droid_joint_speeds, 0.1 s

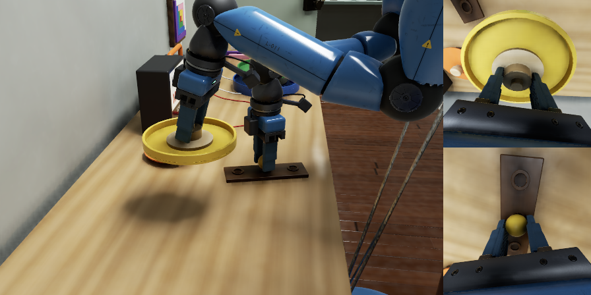R joints -35 0 90 0 -90 0, 368 -14 35, 0 -1 -100, -58 81 0, 34. L joints -11 2 111 -1 -98 6, 489 144 172, 26 -3 -97, 8 100 -1, 46. Torso joints 796. Base. Camera 239 837 495, 23 -87 -44, -97 -25 -1

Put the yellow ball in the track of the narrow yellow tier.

[-0.01, -0.01, 0.35, 0.00, -0.34, 0.01, 0.74, 0.00, 0.00, -0.01, 0.00, 0.00, 0.00, 0.62, 0.000, 0.000, 0.000, 0.00]
